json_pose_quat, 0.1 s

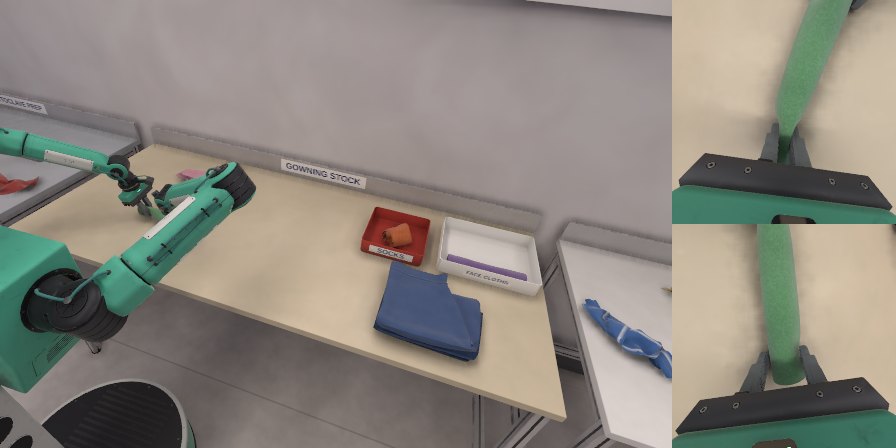R 610 -58 24, 35 16 -92, 93 -14 33, 45. L 650 129 27, 15 -21 -97, -99 3 -16, 14. Base. Camera -243 -822 901, 76 17 -62, 27 -96 7
{"right": {"position": [0.610, -0.058, 0.024], "rotation": [0.057, 0.733, 0.652, 0.185], "gripper": 0.045}, "left": {"position": [0.650, 0.129, 0.027], "rotation": [0.020, 0.684, -0.718, 0.127], "gripper": 0.014}, "base": [0.000, 0.000, 0.000]}

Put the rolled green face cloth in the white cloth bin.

{"right": {"position": [0.609, -0.058, 0.024], "gripper": 0.041}, "left": {"gripper": 0.008}}
